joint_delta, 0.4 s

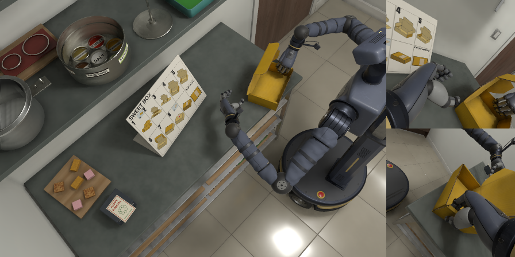R joints 58 41 -59 115 88 -73 -41, 435 -65 860, 15 3 -99, -20 98 0, 3, tips 14 36 124, 20 54 125, 4 54 125, -13 55 121, -29 54 110. L joints 10 61 -1 105 114 -46 22, 523 276 967, 4 -92 -40, -100 -1 -9, 57, tips 14 -11 124, 21 -83 125, 4 -83 125, -12 -84 122, -27 -85 109. Torso joints 597. Base. Camera 43 1029 2392, 34 -31 -89, -79 -61 -9

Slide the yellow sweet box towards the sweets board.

R489499493490496506496497t506540479i499481491m501489495r501495498l501497499 L600464384508403547587501t500500500i500499500m500501500r500501500 T499 B500500500
